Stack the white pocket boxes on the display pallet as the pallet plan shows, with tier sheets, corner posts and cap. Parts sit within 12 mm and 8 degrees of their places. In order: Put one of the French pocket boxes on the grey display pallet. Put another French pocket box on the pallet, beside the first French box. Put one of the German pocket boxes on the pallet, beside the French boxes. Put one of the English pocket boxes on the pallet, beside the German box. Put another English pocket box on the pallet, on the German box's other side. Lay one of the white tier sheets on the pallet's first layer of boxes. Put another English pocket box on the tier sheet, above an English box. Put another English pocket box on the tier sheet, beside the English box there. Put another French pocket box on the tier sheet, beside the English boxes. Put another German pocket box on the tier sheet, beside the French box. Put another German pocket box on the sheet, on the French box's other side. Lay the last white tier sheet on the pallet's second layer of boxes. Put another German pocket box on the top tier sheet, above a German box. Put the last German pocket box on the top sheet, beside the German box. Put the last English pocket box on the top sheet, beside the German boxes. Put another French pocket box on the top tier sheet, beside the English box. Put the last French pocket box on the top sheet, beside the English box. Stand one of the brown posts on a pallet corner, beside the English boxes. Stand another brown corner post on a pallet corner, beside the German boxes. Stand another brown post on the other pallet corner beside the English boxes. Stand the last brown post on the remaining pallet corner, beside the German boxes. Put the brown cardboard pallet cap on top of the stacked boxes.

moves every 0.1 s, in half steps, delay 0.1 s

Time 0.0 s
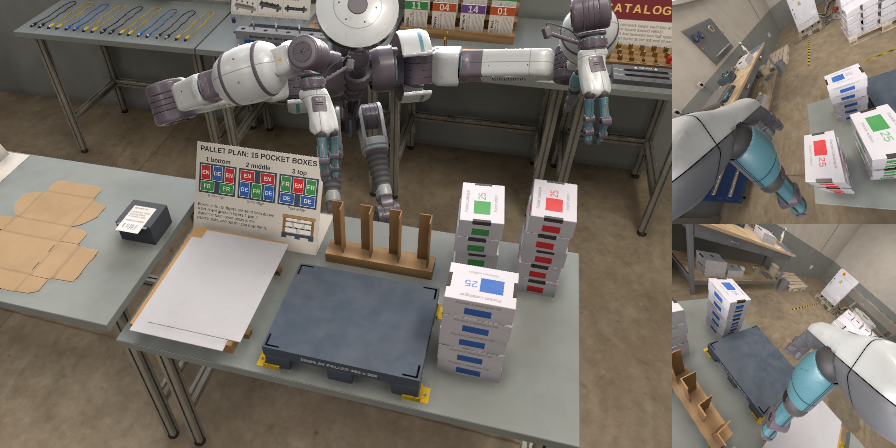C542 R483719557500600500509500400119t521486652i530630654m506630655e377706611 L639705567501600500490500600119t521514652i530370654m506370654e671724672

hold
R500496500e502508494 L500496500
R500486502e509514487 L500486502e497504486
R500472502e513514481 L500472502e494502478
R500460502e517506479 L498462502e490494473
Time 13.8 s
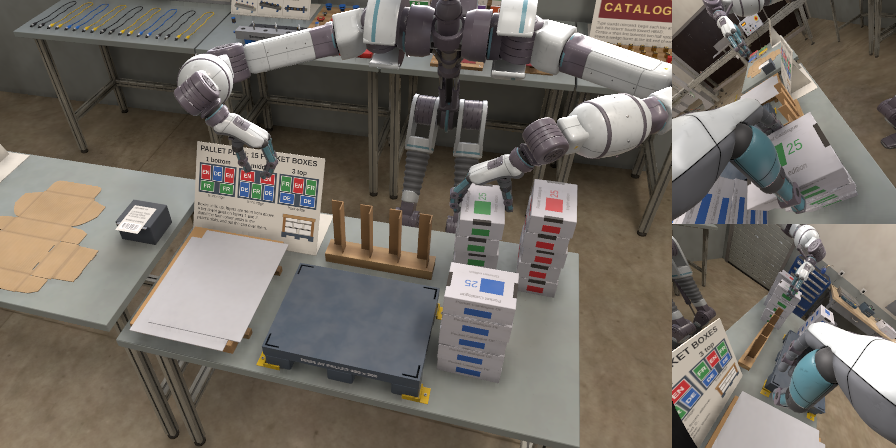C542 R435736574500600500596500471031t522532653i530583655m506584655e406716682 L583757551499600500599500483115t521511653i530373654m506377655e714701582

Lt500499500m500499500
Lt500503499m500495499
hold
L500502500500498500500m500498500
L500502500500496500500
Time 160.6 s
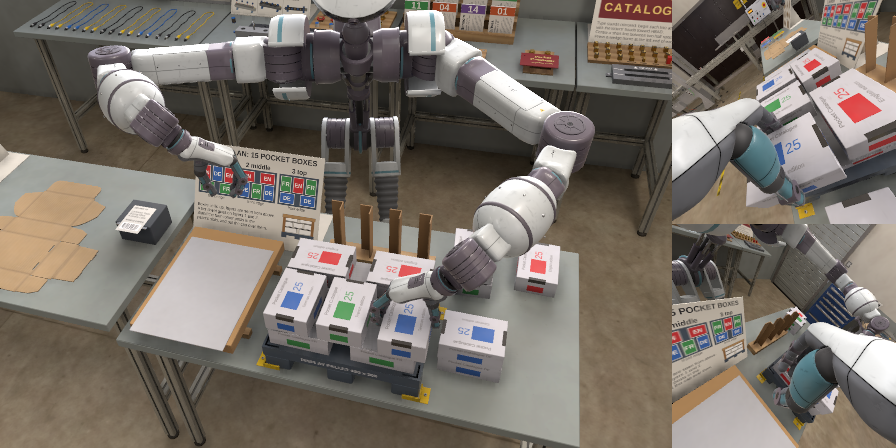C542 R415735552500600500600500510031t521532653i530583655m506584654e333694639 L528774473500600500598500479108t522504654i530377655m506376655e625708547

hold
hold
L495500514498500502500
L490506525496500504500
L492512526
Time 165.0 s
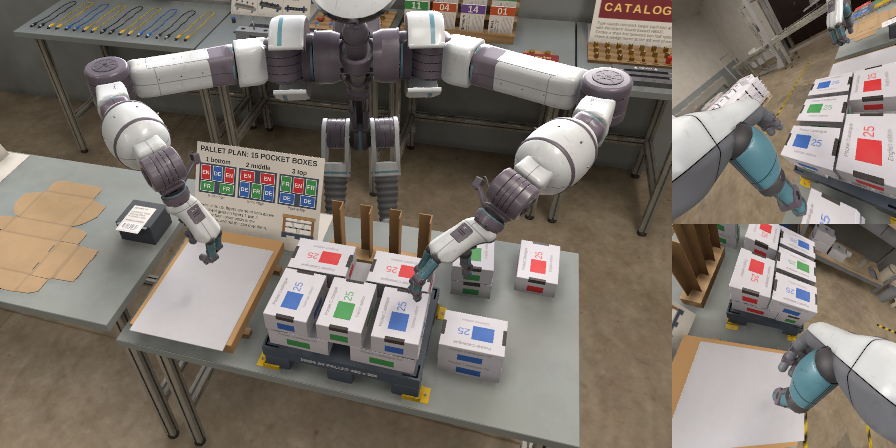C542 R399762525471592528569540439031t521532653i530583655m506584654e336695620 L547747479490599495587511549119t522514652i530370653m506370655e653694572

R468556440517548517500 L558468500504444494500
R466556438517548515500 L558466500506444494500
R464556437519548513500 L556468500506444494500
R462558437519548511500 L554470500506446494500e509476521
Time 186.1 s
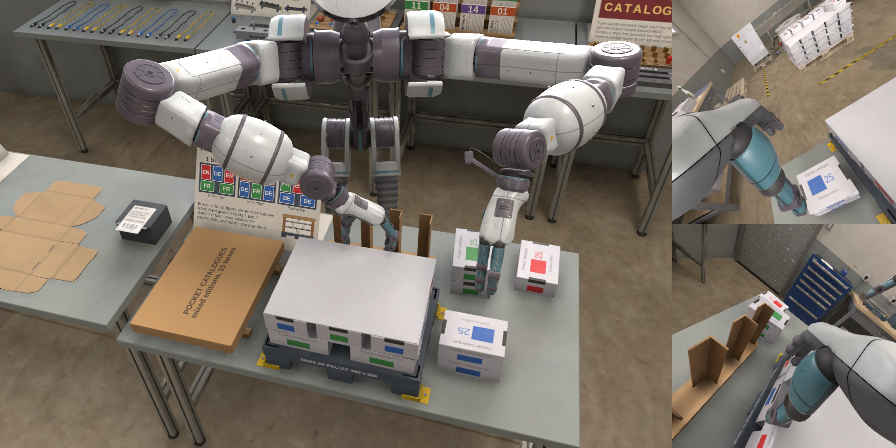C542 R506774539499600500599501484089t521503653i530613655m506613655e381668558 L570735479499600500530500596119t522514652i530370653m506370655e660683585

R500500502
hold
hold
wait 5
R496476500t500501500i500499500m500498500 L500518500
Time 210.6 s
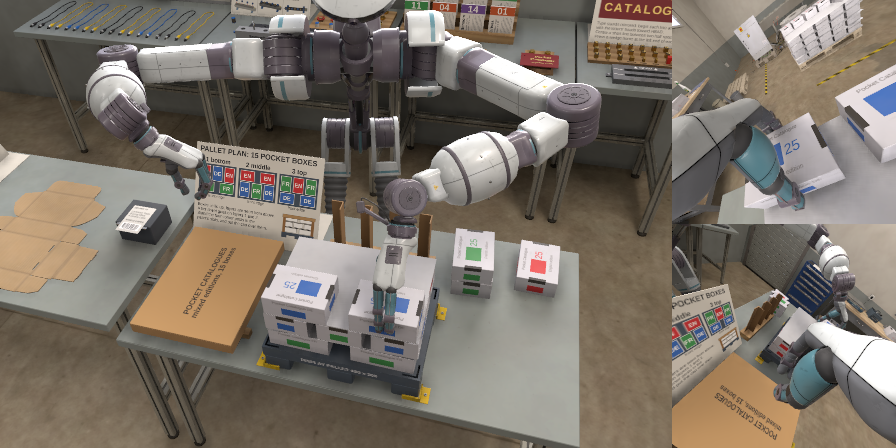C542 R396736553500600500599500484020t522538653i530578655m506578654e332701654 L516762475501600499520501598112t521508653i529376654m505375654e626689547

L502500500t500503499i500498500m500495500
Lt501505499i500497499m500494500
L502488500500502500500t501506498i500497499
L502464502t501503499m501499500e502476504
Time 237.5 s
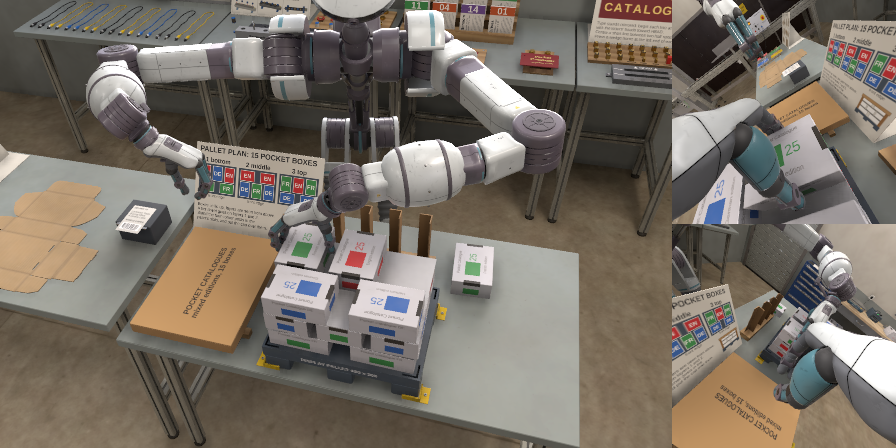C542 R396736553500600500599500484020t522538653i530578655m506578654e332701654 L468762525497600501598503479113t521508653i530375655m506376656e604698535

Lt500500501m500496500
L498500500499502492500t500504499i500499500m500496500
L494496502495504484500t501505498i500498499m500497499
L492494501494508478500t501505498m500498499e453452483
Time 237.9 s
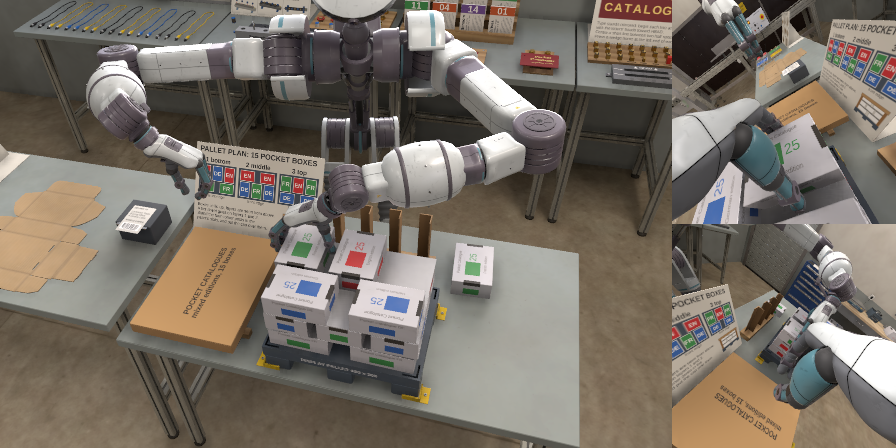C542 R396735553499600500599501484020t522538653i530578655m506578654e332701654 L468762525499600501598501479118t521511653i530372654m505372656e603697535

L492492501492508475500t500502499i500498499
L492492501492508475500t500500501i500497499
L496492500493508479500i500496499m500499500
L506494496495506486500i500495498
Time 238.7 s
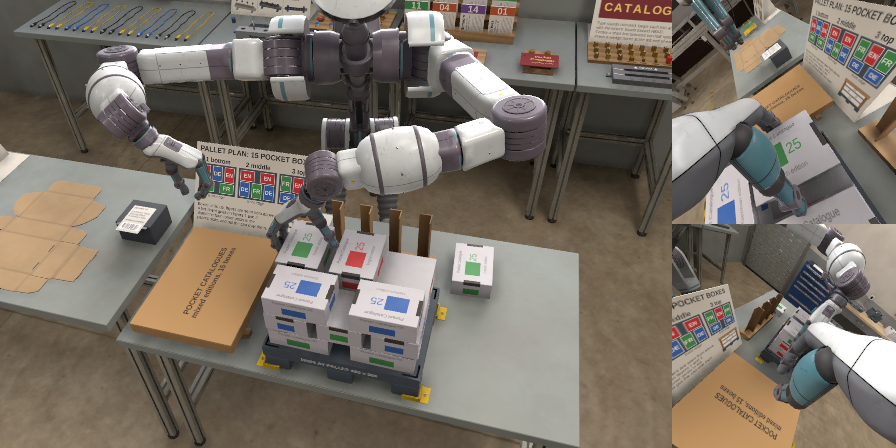C542 R396736553500600500599500484020t522538653i530578655m506578654e332701654 L469760524521597493593478472119t522514652i530367652m505369655e591685531

L502492498i500503501
L496492502i500503501
hold
hold
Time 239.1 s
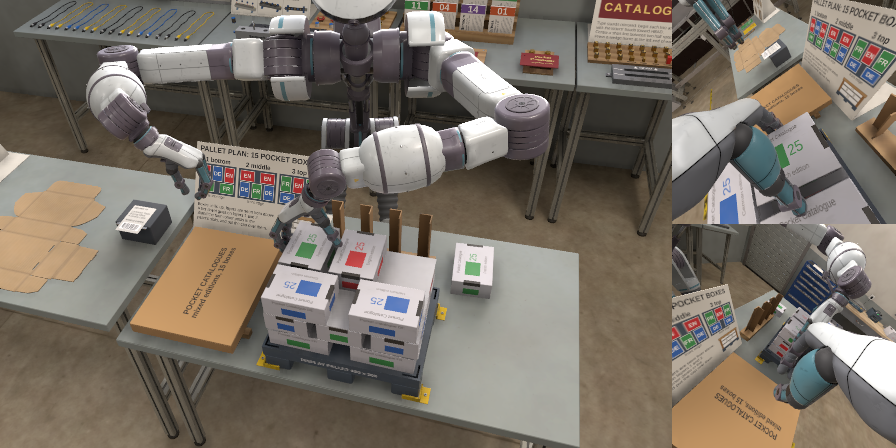C542 R396735553500600500599501484020t522538653i530578655m506578654e332701654 L471758524522597493593477472119t522514652i530371654m505369655e592685531

L500500500i500499500
hold
hold
hold
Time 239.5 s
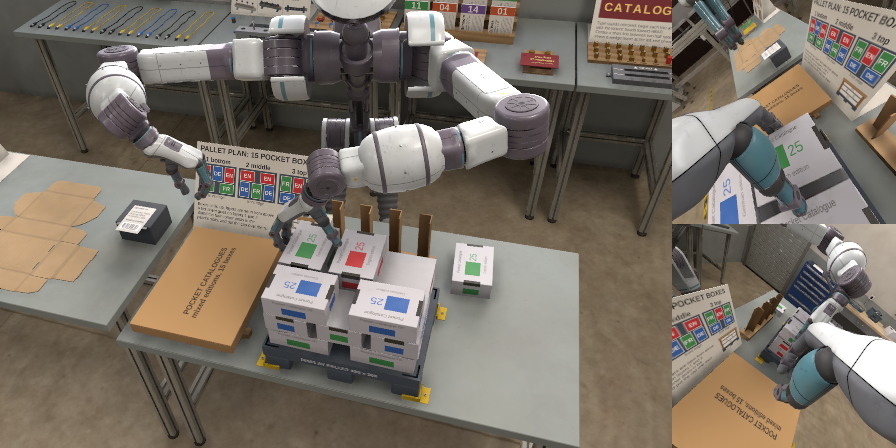C542 R396735553500600500599501484020t522538653i530578655m506578654e332701654 L471758524522597493593477472119t522514652i530371654m505369655e592685531

hold
L502478500e506480504
L508454501i500498499
L528436506500500502500
L553446514502500504500
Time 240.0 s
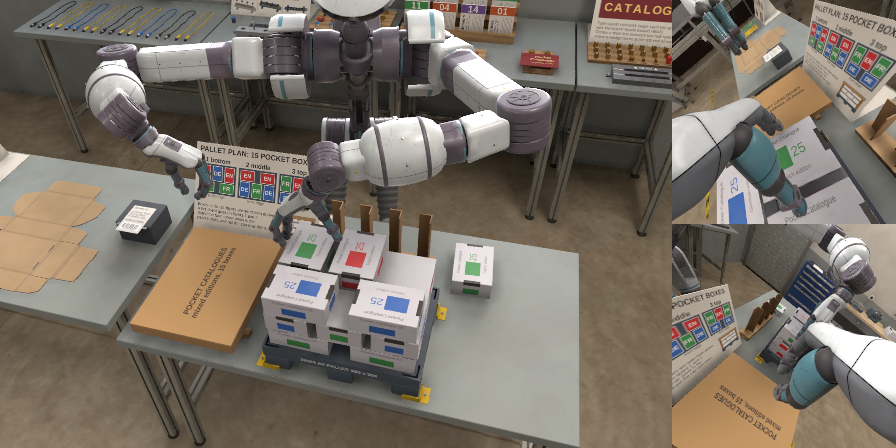C542 R396735552500600500599500484020t522538653i530578655m506578654e332700655 L472752524522597493593477472119t522514652i530373654m505369655e593681532

L587462518502498506500i500497499e594488539
L615484524502498506500e615502552
L630500529504498506500e630518565
L634500531504498506500e633524577
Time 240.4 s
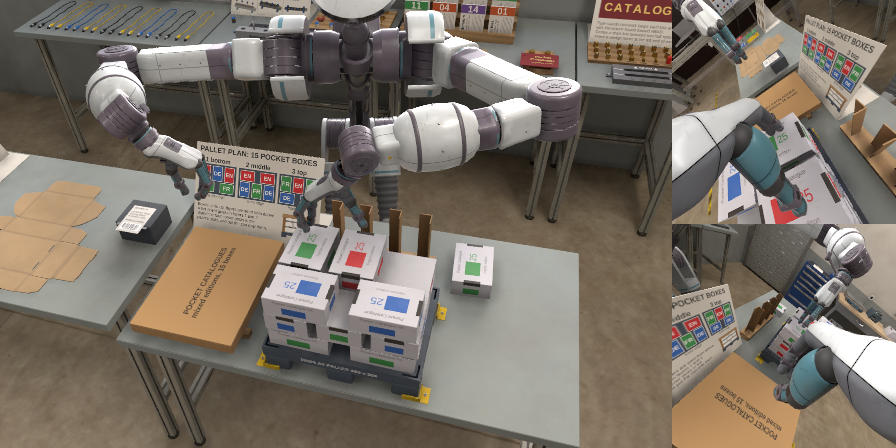C542 R396736553500600500599500484020t522538653i530578655m506578654e332701655 L490746528518598494594481473119t522514652i530373654m505369655e611680540

L636506531504498506500e632528589
L634508531504498506500e625526599
L634518531504498504500e619530606
L634524531504498504500e608530614
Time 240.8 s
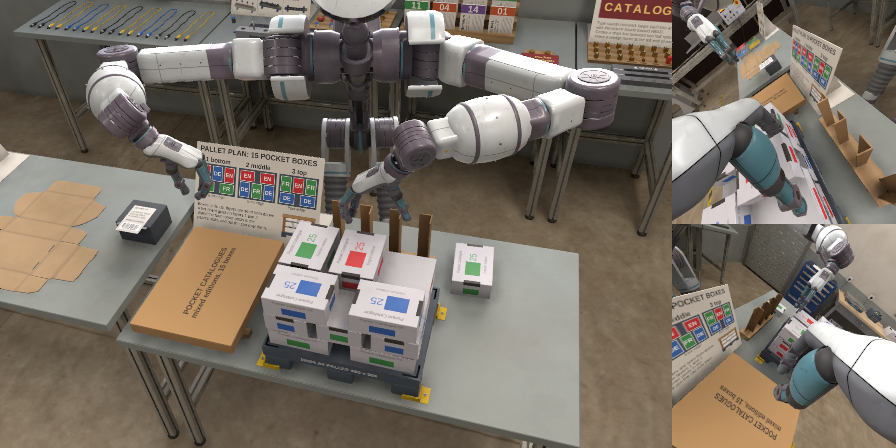C542 R396735553500600500599500483020t522538653i530578655m506578654e332701655 L517747535512599496596487474119t522514652i530372654m505369655e638685557

L634532529504498504500e602536621
L632538529504498506500e589532626
L630542531504498506500
L630538531504498504500
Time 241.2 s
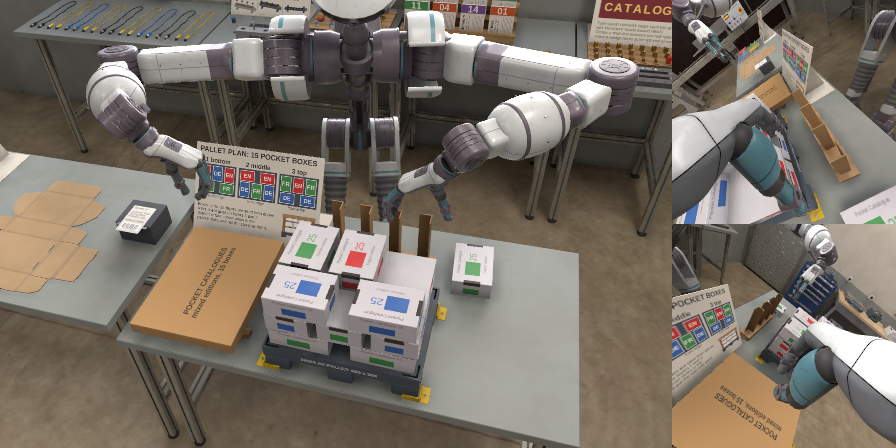C542 R396735553500600500599500483020t522538653i530578655m506578654e332701655 L544754541507600497596492475119t522514652i530372654m505369655e659692582

L630544531504498504500
L628546529504498504500
L616564526502498504500
L599584523502498502500
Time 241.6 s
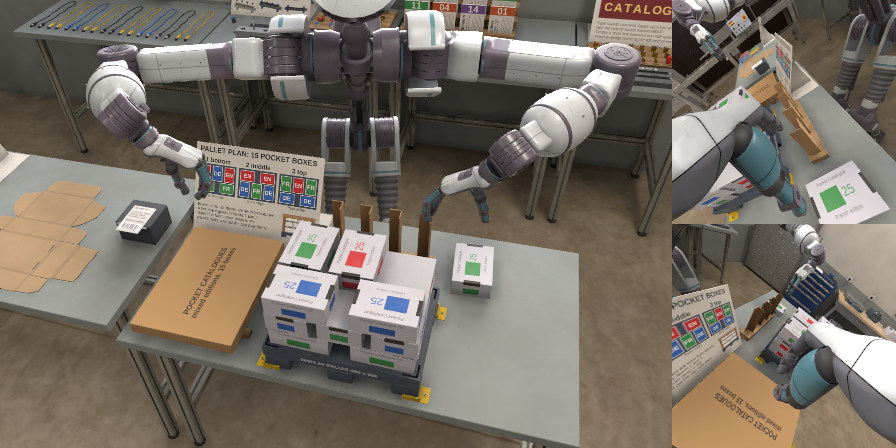C542 R396735553500600500599500484020t522538653i530578655m506578654e332701655 L566761547503600499597497476119t522514652i530372654m505369655e672698610

L571608517502498502500
L547624509
L528630506
L518624503e496514478
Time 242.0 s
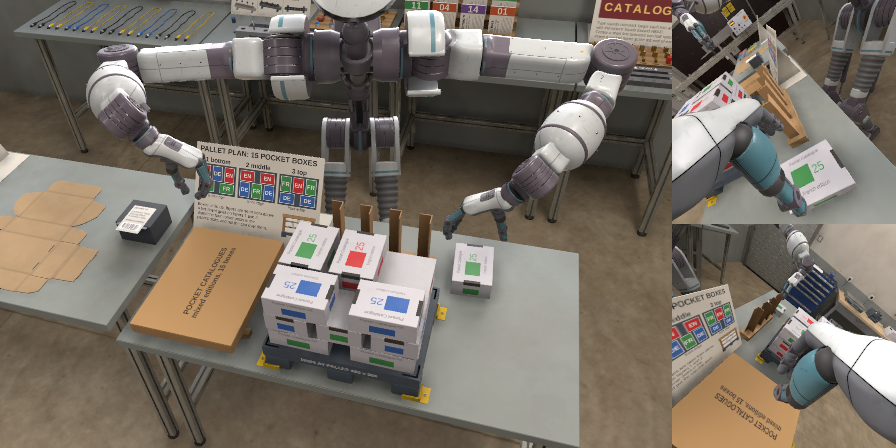C542 R396735553500600500599500483020t522538653i530578655m506578654e332701655 L582785551500600500597500477119t522514652i530372654m505369655e675701623

L510598503
L506568500
L502536502
L500514502
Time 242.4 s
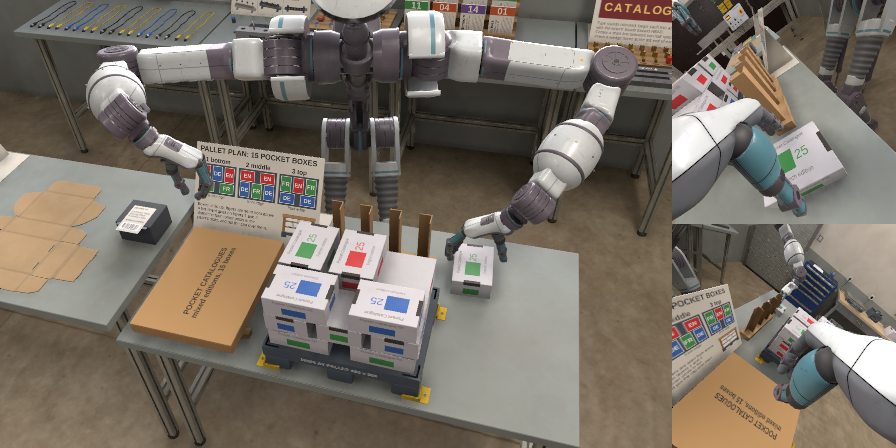C542 R396735553499600500599501484020t522538653i530578655m506578654e332701654 L584803551500600500597500477119t522514652i530372654m505369655e674704619

hold
hold
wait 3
L494514502500496502500
L490528503500492502500
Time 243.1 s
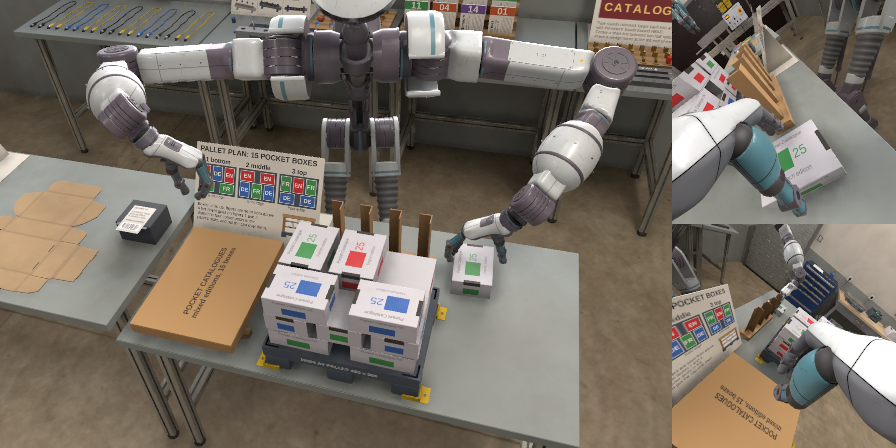C542 R396735553500600500599500484020t522538653i530578655m506578654e332701654 L584804551500600499597499477119t522514652i530372654m505369655e674704618

L492540503
L496540502500496500500
L498534500
L500526502
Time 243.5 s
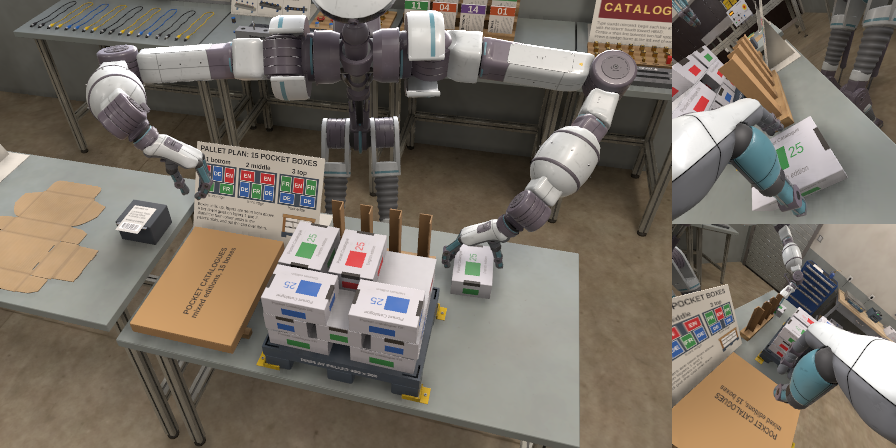C542 R396735553499600500599501484020t522538653i530578655m506578654e332701654 L582810551500600500598500481119t522514652i530372654m505369655e674706616

L500514500
hold
hold
Lt500497501i501500500m500501500
Lt500490502m500504500
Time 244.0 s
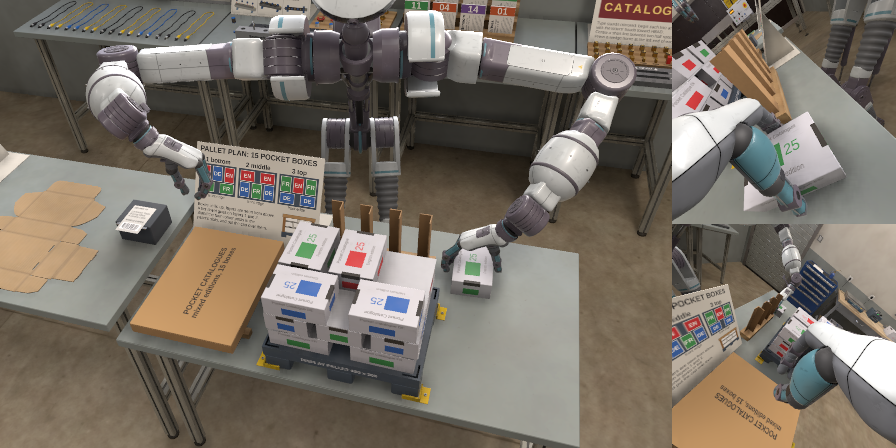C542 R396735553500600500599500484020t522538653i530578655m506578654e332701654 L582814551499600500598500481119t522514652i530371654m505369655e673707615

Lt500490501i500501500m500505499
Lt500497501m500504500
Lm500505500
L500500500m500506500
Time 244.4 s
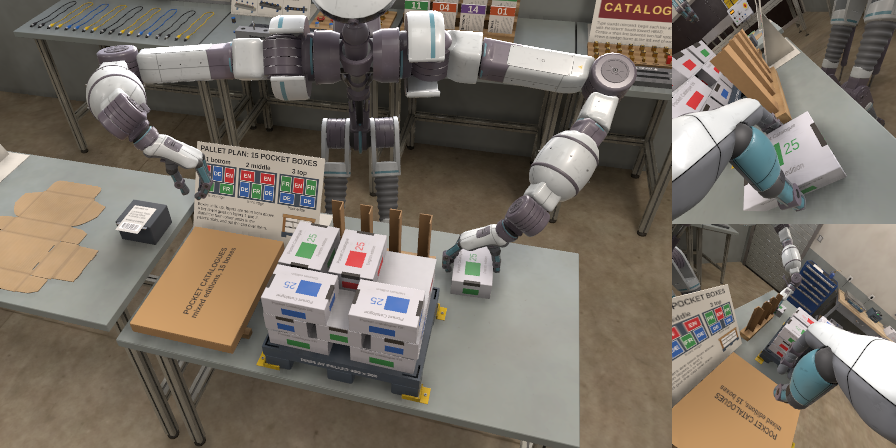C542 R396735553500600500599500484020t522538653i530578655m506578654e332701654 L582814551499600500598501482117t522509652i530371654m506374654e673707615

hold
Lm500505500
Lt500489503i500505502m500503501
Lt500475504i500513503m500507500
Lt501461504i499521504m500511500
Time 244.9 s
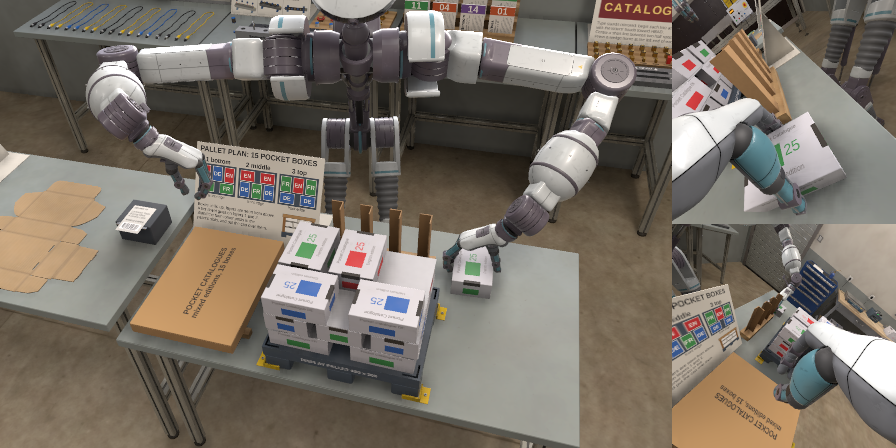C542 R396735553500600500599500484020t522538653i530578655m506578654e332701654 L582814551500600500598500481116t522512652i530373654m506379654e673707615

Lt501460503i499522504m500514500
Lm500515500
Lt500464503
hold
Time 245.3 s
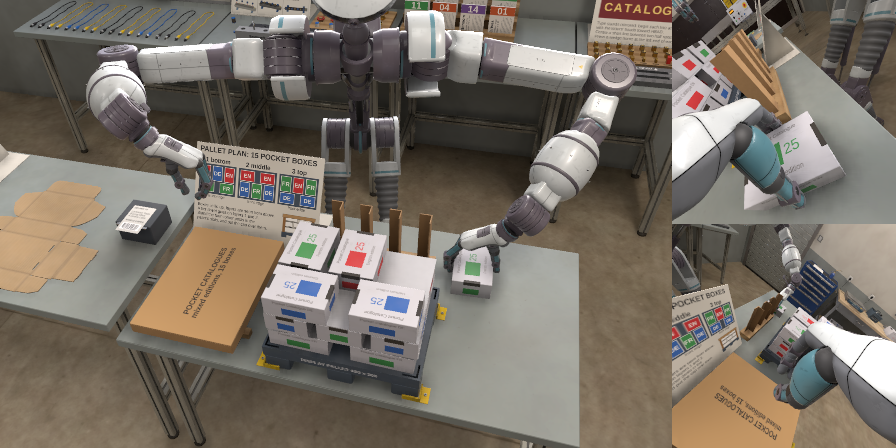C542 R396735553499600500599501484020t522538653i530578655m506578654e332701654 L583814551499600500598500481110t522507654i530375655m505378654e673707615

Lt500466503i500520504
Lt500484502i500509502m500507500
L498500500t500499500i499500500m500499500
Lt500500501i500499500
Lt500500501m500499500
Lt500499501i500501500m500499500
Lt500498501i500501500m500498500
Lt501500500i500499500m500494500
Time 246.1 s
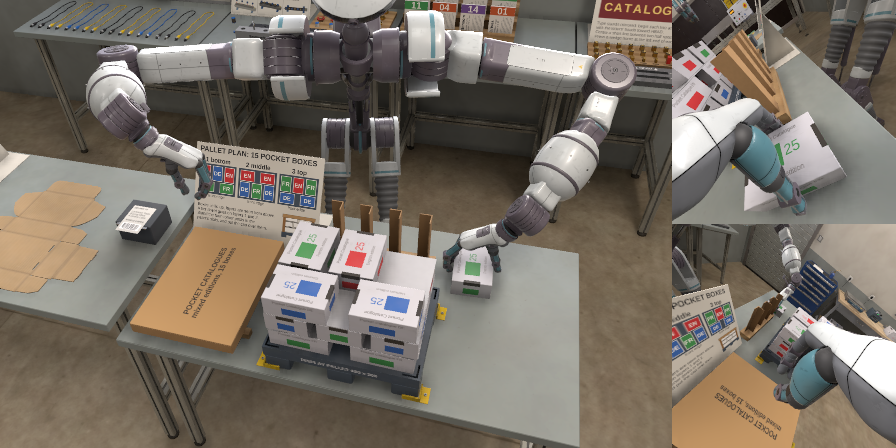C542 R396735553500600500599500484020t522538653i530578655m506578654e332701654 L582814551500600500598500481118t521513652i530372654m505377654e673707615

Lm500493500
Lt500499500i500498499
L500502500500496500500i500498499
Li500498499
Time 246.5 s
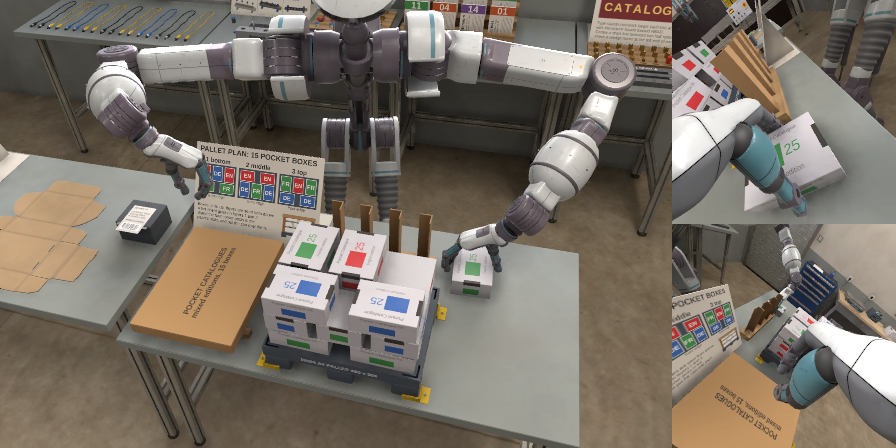C542 R396735553500600500599500484020t522538653i530578655m506578654e332701654 L582814551500600500598500481119t522514652i530372654m505371654e673707615

Li500497499
hold
hold
L500502500i500497499
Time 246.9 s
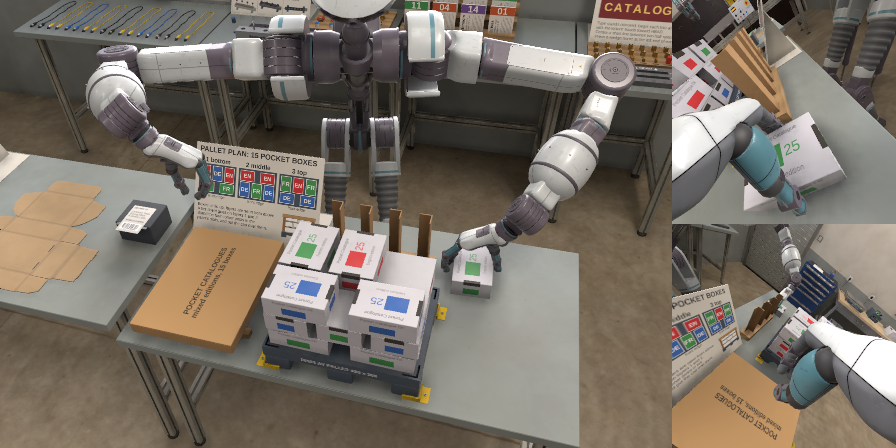C542 R396735553500600500599500484020t522538653i530578655m506578654e332701654 L582814551500600500599500483119t522513652i530371654m505370654e673707615

Lt500492502i500503501m501503500
Lt500489501i500505501m501505500
Lt500495501m500505500
Li500501500m500505500
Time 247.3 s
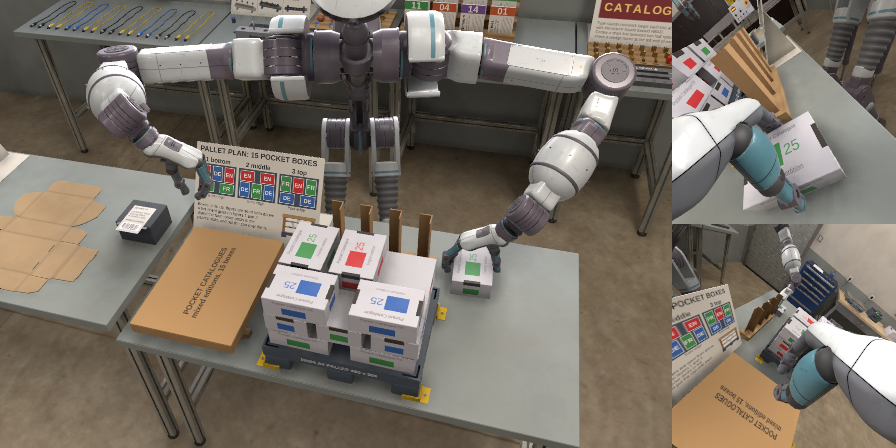C542 R396735553500600500599500484020t522538653i530578655m506578654e332701654 L582814551500600500599500483116t522509653i530373654m506373654e673707615

Li500499500m500505500
Lm500505500
Lt500489502i500508502m500502500
Lt500474503i499517503m500506500
Lt501461502i499523503m500511500
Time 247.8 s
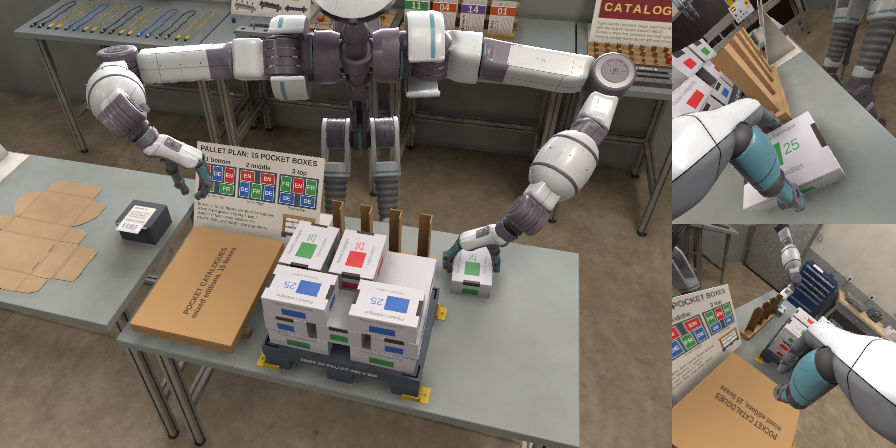C542 R396735553500600500599500484020t522538653i530578655m506578654e332701654 L582814551500600500599500483113t522508653i530374655m506377654e673707615

Lt501460501i499522503m500513500
hold
Lt501462501
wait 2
L498478500
L496454498
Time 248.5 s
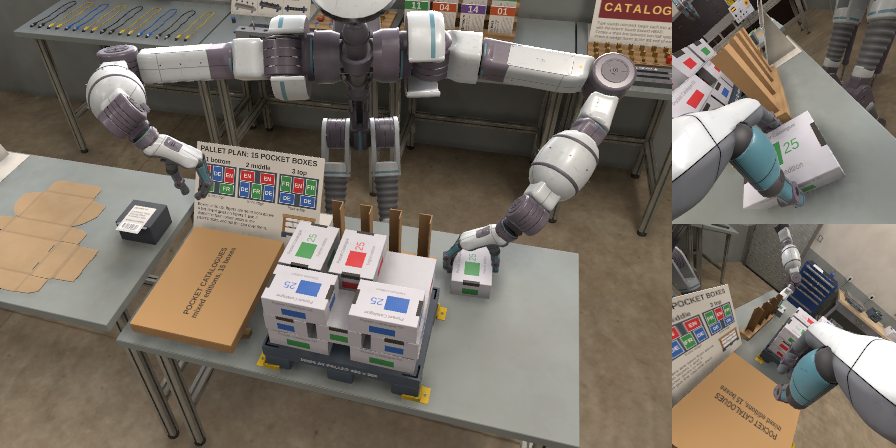C542 R396735553499600500599501484020t522538653i530578655m506578654e332701654 L582814551500600500599500483107t522505653i530378655m506378654e673707615

L493418491
L489390489
L485372485
L481370481
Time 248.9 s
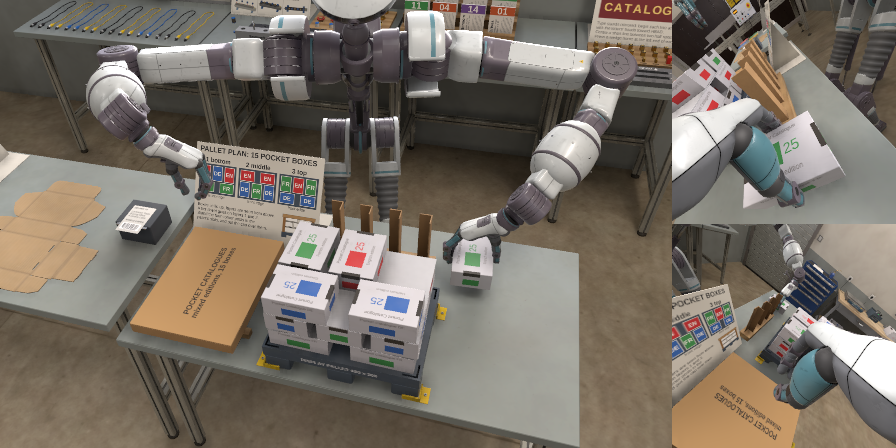C542 R396735552500600500599501484020t522538653i530578655m506578654e332701654 L581801550500600499599500483107t522505653i529377655m506377654e675704619

L478372476e499474490
L472374472502502502500e496474478
L464374465
L457378457
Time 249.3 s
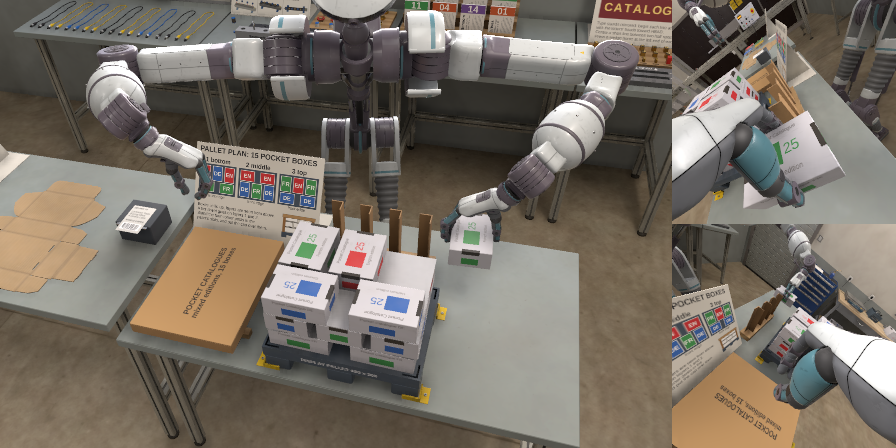C542 R396735553499600500599501484020t522538653i530578655m506578654e332701654 L577776546500600499598500482107t522505653i530377655m506377654e675700619

L444402444500502500500
L431420431
L419442420500504500500
L414454416e446480380
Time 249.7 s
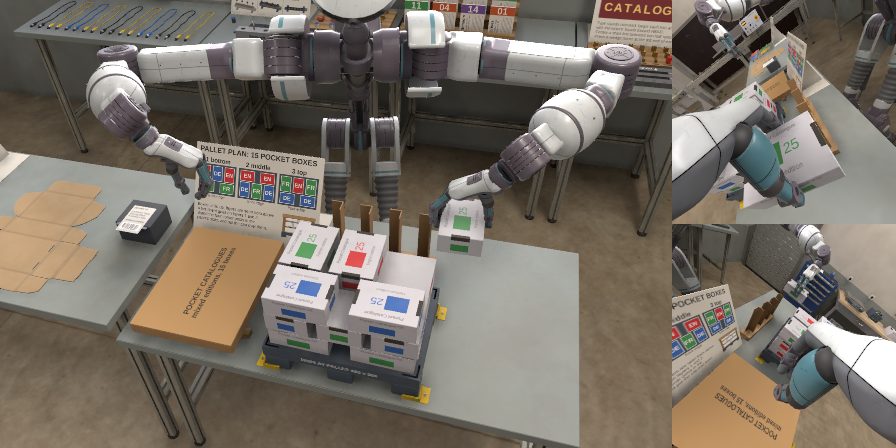C542 R396735553499600500599501484020t522538653i530578655m506578654e332701654 L566755535499600499598500481107t522505653i530377655m506377654e670696604

Re500500500 L412460416500504500500e440478384
L413462418e437478393
L421472426498502502500e440482410
L436494437498502502500e447496426
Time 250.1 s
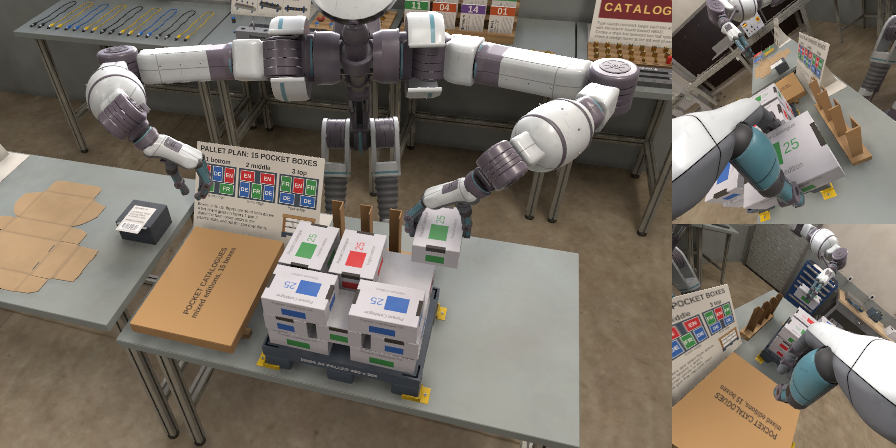C542 R396735552499600500599501484020t522538653i530578655m506578654e332701654 L548747518500600500598500479107t522505653i530377655m506377654e658692580

L455522455498502502500t500463501i500521503m500514501e463506451
L474550472e472518466
L489558489e487520485
L498552498e496520496
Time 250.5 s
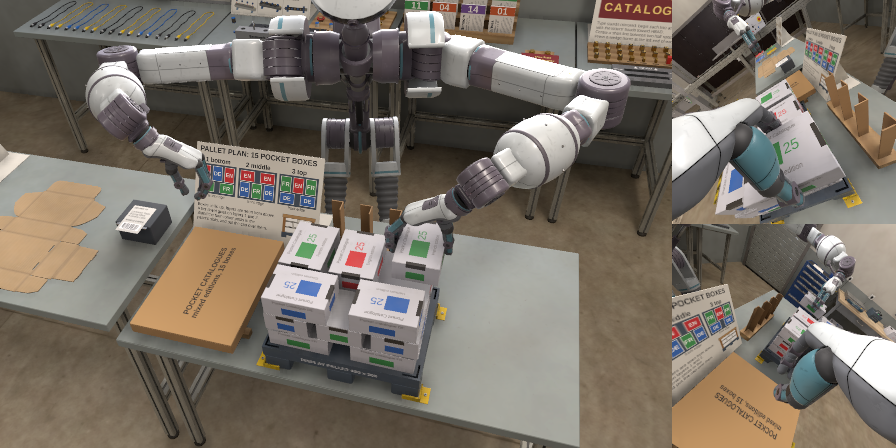C542 R396735552499600500599501484020t522538653i530578655m506578654e332701654 L538751508499600501597501477107t521505653i530377655m506377655e649693568

L502530502e502512502
L502512502e500506500
hold
hold
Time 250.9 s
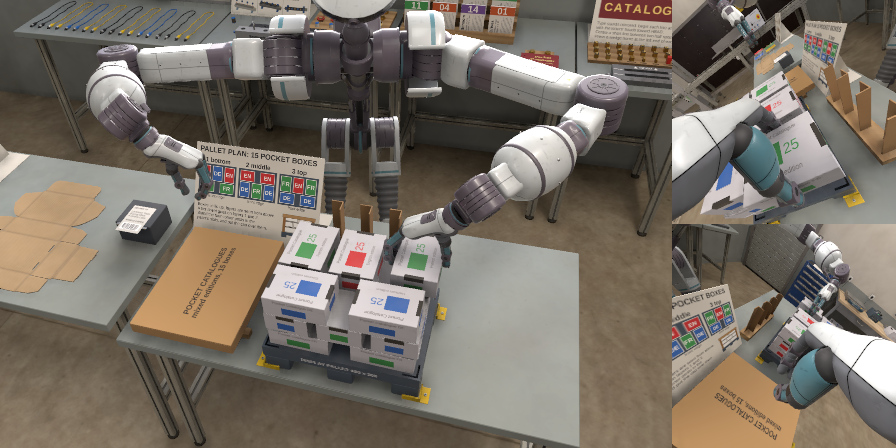C542 R396736552499600500599501484020t522538653i530578655m506578654e332701654 L538759507499600500597501477107t521505653i530377655m506377655e649696567

hold
L490506495498500500500
L481516489496500500500
L483520491496500500500
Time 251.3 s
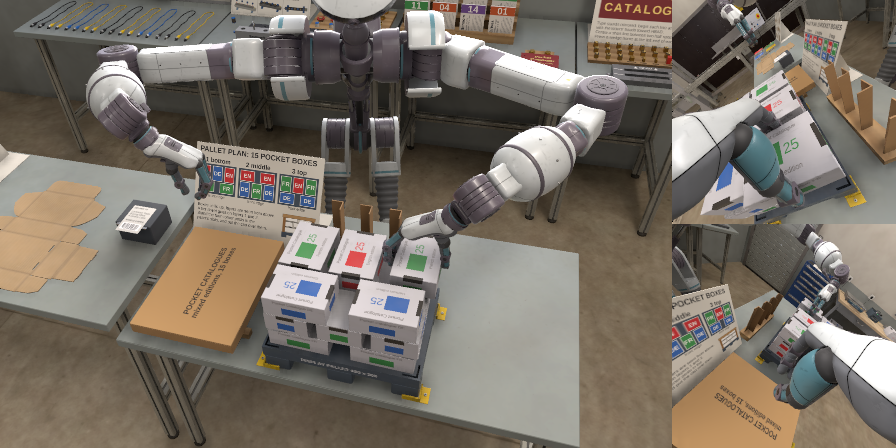C542 R396735553499600500599501484020t522538653i530578655m506578654e332701654 L536760507499600499597501477107t521505653i530377655m506377655e648696567

L490514493
hold
hold
hold
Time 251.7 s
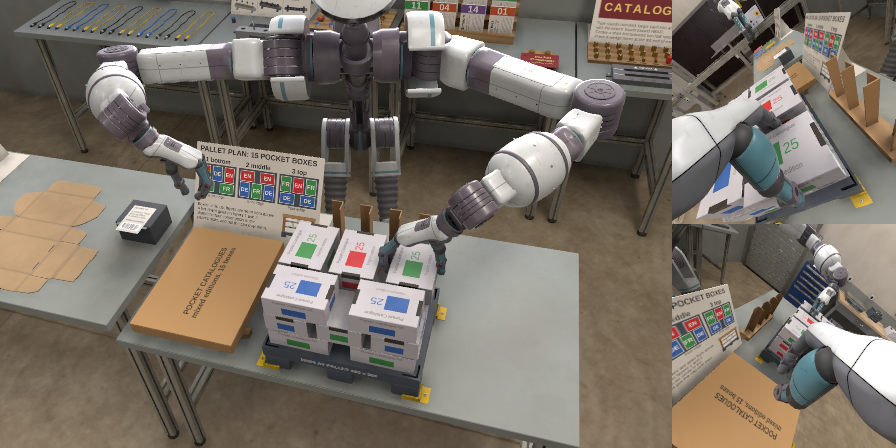C542 R396735552500600500599501484020t522538653i530578655m506578654e332701654 L535763505499600498597500477107t521505653i530377655m506377655e646698565

hold
L500500500t501472502i500516503m500511500
Lt500491501i500505501m500504500
Lt500501500i500500501m500499500
hold
Li500501500m500499500
L502498500500500502500t500499501m500499500
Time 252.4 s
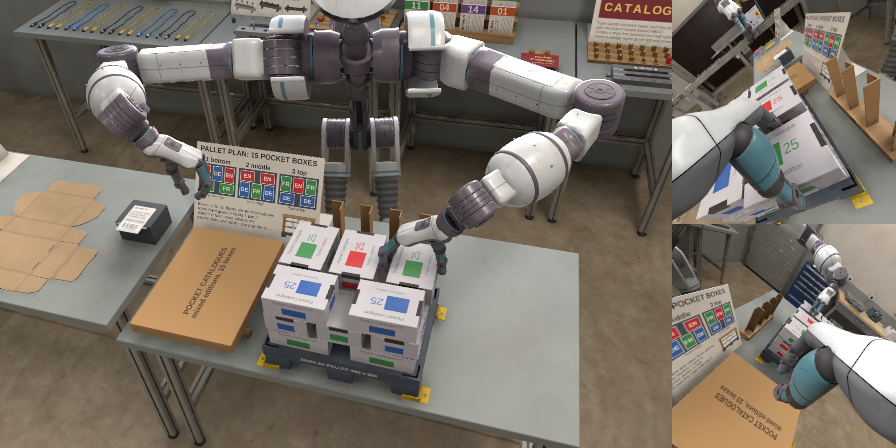C542 R396735553500600500599500484020t522538653i530578655m506578654e332701654 L534763505499600498597500477114t521508653i530372654m506376655e646698565

L502496500502502506500t500501501i500502501m500496500
L504492500503504512500t501503500i500499500m500492500
L504490498507506519500t501502500i500497499m500491500
L502490498509508521500i500496499m500496500e506518506
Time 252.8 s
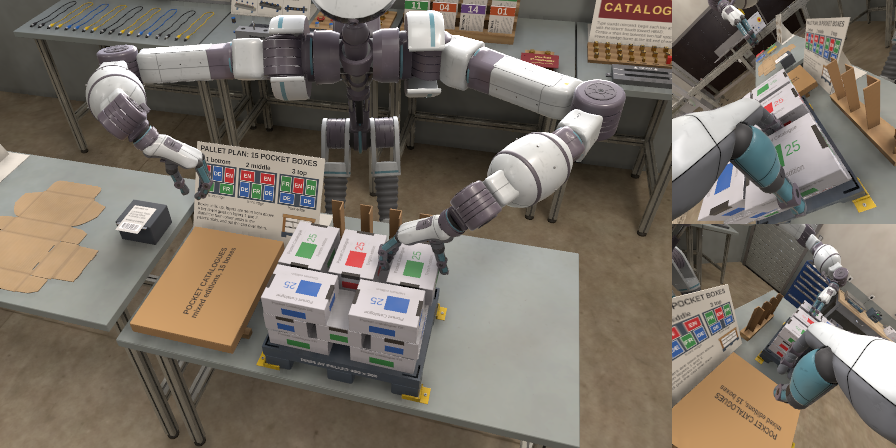C542 R396735553500600500599500484020t522538653i530578655m506578654e332701654 L534762505495600499597505476119t521514652i530374655m506372655e647699566

L502490498509508521500t501500500m500500499
L498490498507506519500
L490494501505504512500
L481498507
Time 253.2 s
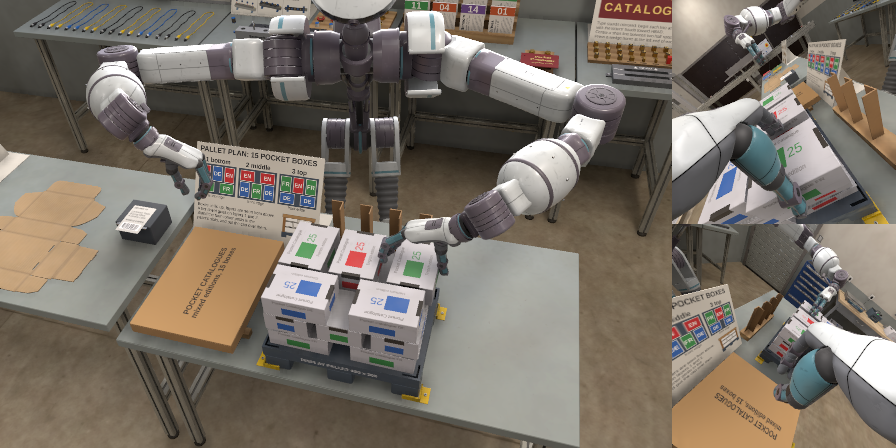C542 R396736553500600500599500484020t522538653i530578655m506578654e332701654 L534760505481598505594520472119t522515651i530372654m506369654e648703567

L475500508t499497501
L476498506t499494502
L486494503t499494502
L498488500t499494501
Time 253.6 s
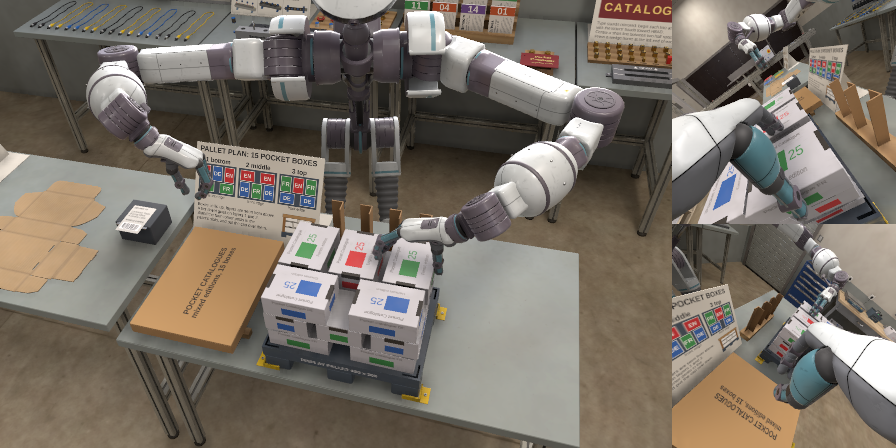C542 R396735553499600500599501484020t522538653i530578655m506578654e332701654 L530759507479598506593522471119t522517651i530372654m506369654e647704566

Lt500495501
Lt500496501
hold
hold
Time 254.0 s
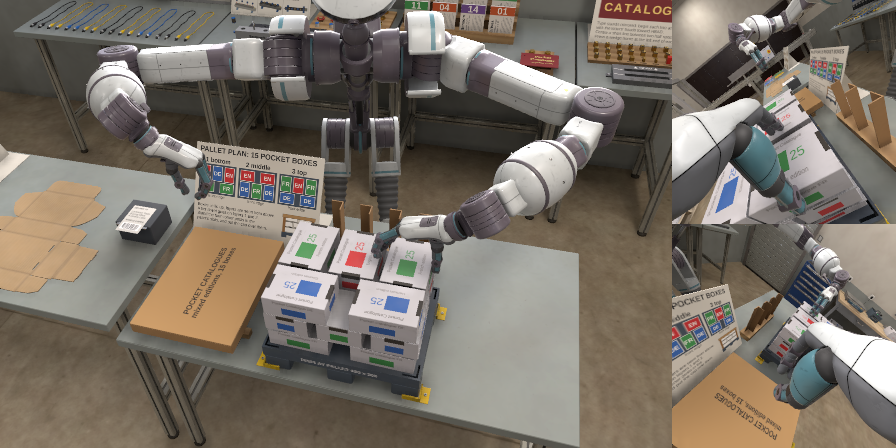C542 R396735553499600500599501484020t522538653i530578655m506578654e332701654 L530758507479597506593522471119t521513652i530372654m506369654e647704566

hold
Le500488500
Le496472496
Le498458496
Lt501498500e496458496
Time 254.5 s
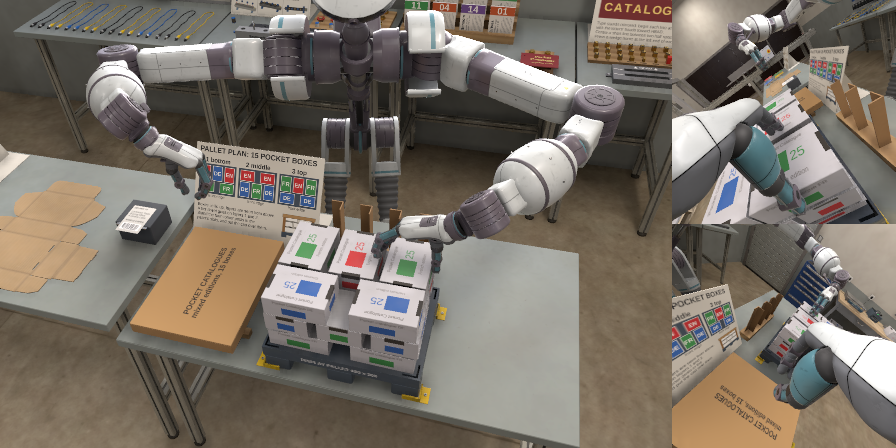C542 R396735553499600500599501484020t522538653i530578655m506578654e332701654 L530758506479598506593522471119t521513652i530372654m506369654e647701566

Le498458498
L498496500e496454498
Le490456493
Lt501497501e488452493
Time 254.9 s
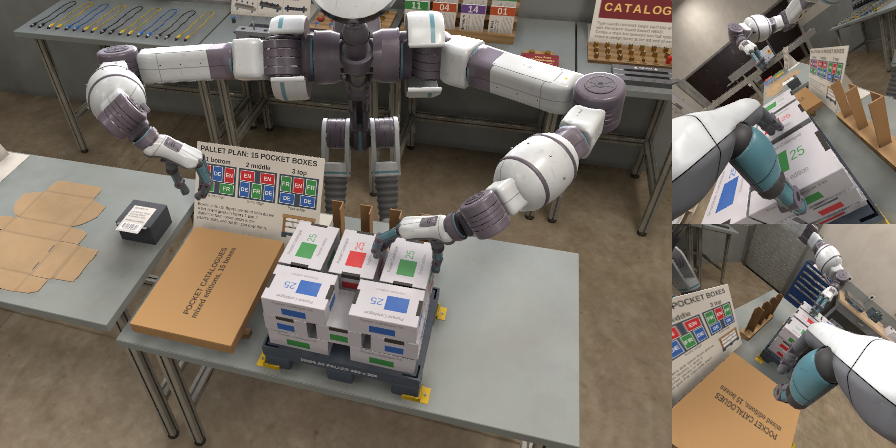C542 R396736553499600500599501484020t522538653i530578655m506578654e332701654 L530758507479597506593522472119t522513651i530372654m506369654e646692565

Le490452495
Lt500496500e490458495
hold
Lt500496501
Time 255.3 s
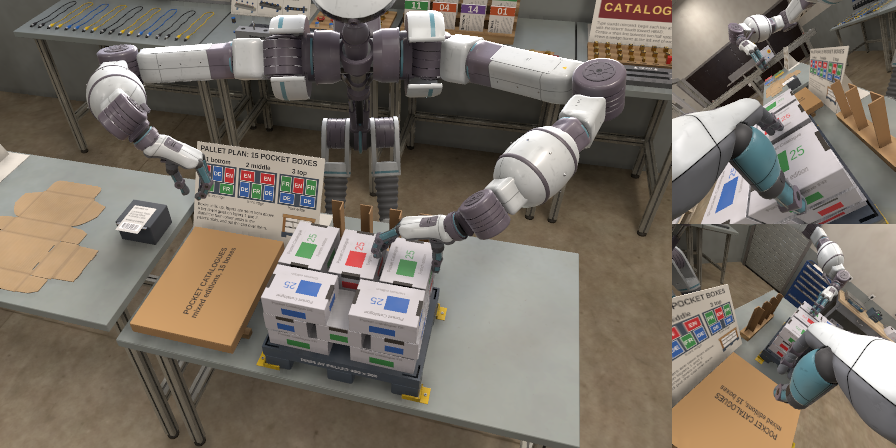C542 R396736553499600500599501484020t522538653i530578655m506578654e332701654 L530758507479597506593522472119t522512651i530372654m506369654e644683564

L500500500t500497501
hold
hold
hold
L500478502500502500500t500494502i500501500m500502500
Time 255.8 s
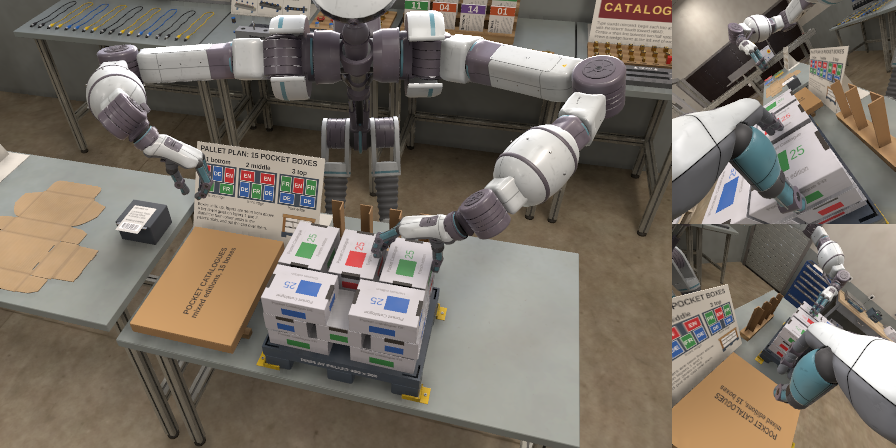C542 R396735553499600500599501484020t522538653i530578655m506578654e332701654 L530758507479597506593522472119t522511652i530372654m506369654e644682564

L501456508500506500500t499492502i500504500m500505500e508502507
L505446520498516498500t499494501i500506500m500508500
L510456535498528496500i500506499m500510501
L515470547498540496500t500501500i500505498m500510500
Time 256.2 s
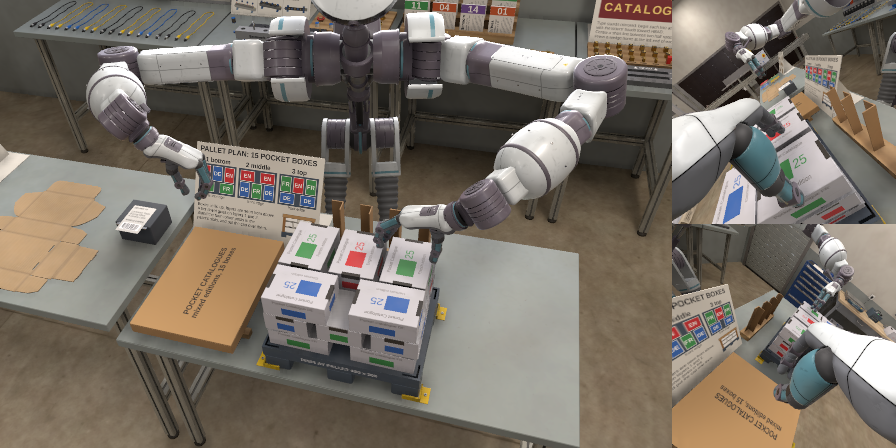C542 R396736553499600500599501484020t522538653i530578655m506578654e332702654 L531751509479598507592522467108t521505653i530379656m506375654e645682565

L520492560498550494500t500501500i500506499m500511500e489492489
L522504566497556492500i500508500m500511500e487492487
L521504568497556492500i500510500m500511500e485488487
L521508572497556492500i500510500m500510500e489494489
